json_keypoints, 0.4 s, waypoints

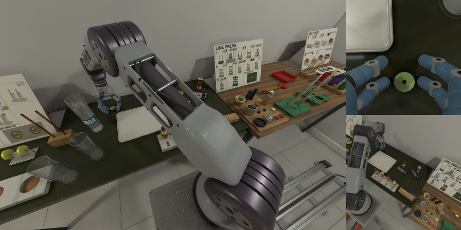R 900 325 20, -24 0 -97, 0 100 0, 43, tips 18 -30 147, 18 30 146, -18 30 146, -18 -30 146. Base. Head -21 48. Camera 305 162 519, 62 -24 -75, -36 -93 0
{"arm": {"points": [928.3, 325.5, 136.2, 899.7, 293.7, 19.6, 899.6, 357.1, 19.6], "thumb": [18.4, -29.6, 146.6], "index": [18.4, 29.9, 146.4], "middle": [-18.4, 29.6, 146.3], "ring": [-18.4, -29.6, 146.3]}, "base": [0.0, 0.0, 0.000], "head": [-0.369, 0.844]}

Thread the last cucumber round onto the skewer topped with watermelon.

{"arm": {"points": [928.1, 325.7, 134.1, 899.6, 296.2, 17.5, 899.5, 355.1, 17.5], "thumb": [18.4, -26.0, 146.6], "index": [18.4, 26.9, 146.4], "middle": [-18.4, 26.3, 146.5], "ring": [-18.4, -26.3, 146.6]}, "base": [0.1, 0.0, 0.000]}
